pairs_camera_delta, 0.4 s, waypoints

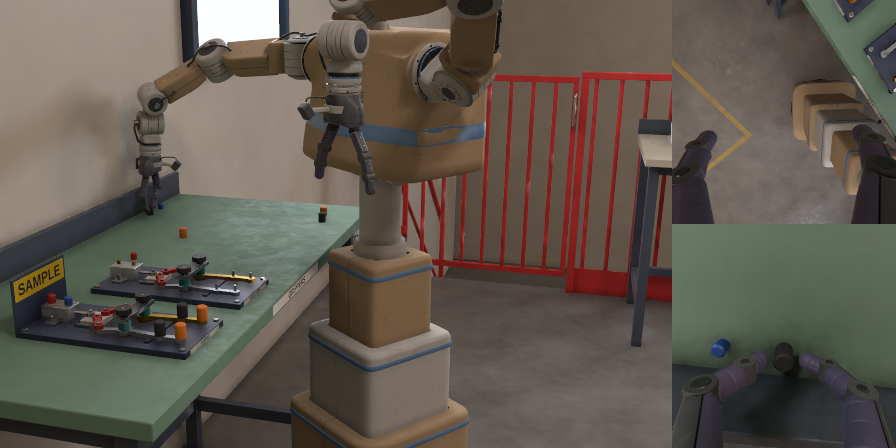R -520 -51 2335, -7 95 29, -20 27 -94, 28, tips 0 -22 146, 0 22 146. L 13 -79 1450, 0 96 27, -58 -22 78, 126, tips 0 75 146, 0 -74 147. Base. Camera 1472, 0 -96 -27

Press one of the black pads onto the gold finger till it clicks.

R: position x=+0 y=+2 z=+1 rotation rx=+0.0 ry=-0.1 rz=+0.2 grip=-12 thumb thumb_x=+0 thumb_y=+5 thumb_z=+0 index index_x=+0 index_y=-6 index_z=+1 | L: position x=+0 y=+0 z=+0 rotation rx=+0.0 ry=+0.0 rz=+0.1 | base forward=+0 left=+0 turn_left=+0.1
